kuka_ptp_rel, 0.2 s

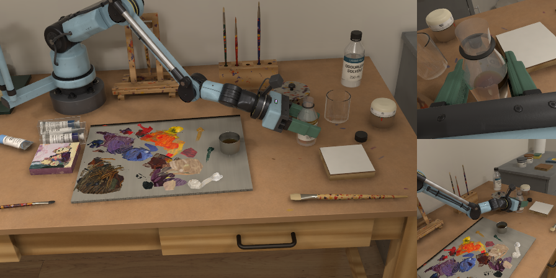R joints -16 65 136 43 29 133, 642 259 59, 74 56 -36, 60 -80 0, 51. Camera 1205 -619 753, -60 56 -58, 71 70 -6

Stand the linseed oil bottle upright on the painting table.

PTP_REL {A1 0.00, A2 0.79, A3 0.16, A4 0.00, A5 0.00, A6 0.00}
GRIP(46.4)
